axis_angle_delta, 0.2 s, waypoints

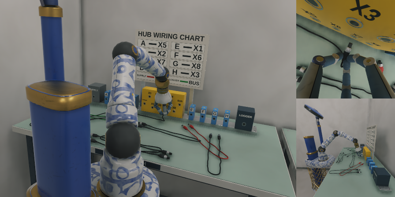R 638 177 55, 32 5 -94, 12 -99 -1, 7, tips 0 -15 146, 7 8 144, -6 6 143. Base. Camera -481 -431 545, 80 51 -31, 55 -83 6

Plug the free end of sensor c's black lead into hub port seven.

position: 0.9 0.2 0.1; rotation: 0.28 -0.64 -0.71 0.7; gripper: 0.0; thumb: 0.0 1.0 -0.5; index: -0.7 -0.8 -0.5; middle: 0.5 -0.6 -0.4
base: 0.0 0.0 0.0
